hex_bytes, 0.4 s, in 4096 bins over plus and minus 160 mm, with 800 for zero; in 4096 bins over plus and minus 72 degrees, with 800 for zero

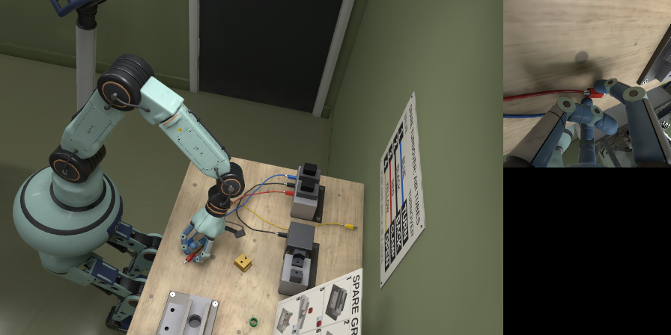R -51 1127 627, -33 87 -38, -57 -50 -65, 28, tips 0 29 103, 16 10 147, -16 9 146. Camera 1137, 7 76 64, 100 -10 0

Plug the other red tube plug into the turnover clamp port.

80380E7E7800800800CC48008008007F97F27FF80881080B
